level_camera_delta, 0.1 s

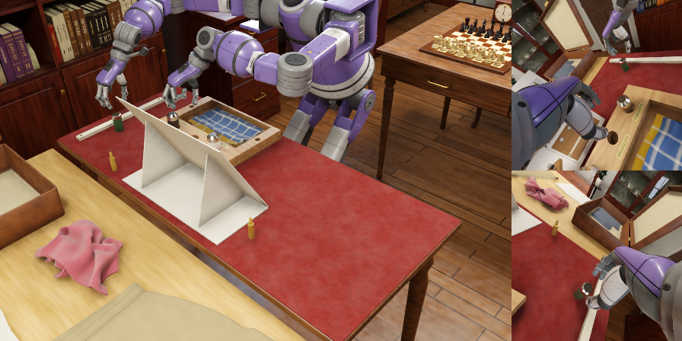R -505 827 1552, 0 100 1, -69 1 -72, 45, tips 15 17 124, 24 77 126, 6 77 125, -10 41 66. L -261 782 1443, -1 100 0, 98 1 21, 50, tips 15 -14 124, 24 -79 126, 6 -79 125, -10 -40 66. Base. Camera 935, -3 59 81, 100 5 0

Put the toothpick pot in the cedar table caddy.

R493505493499502501501t500500500i499499500m500500500r500500500 L541501461500497499501t500500500i500500500m500500500r500500500 B500500500
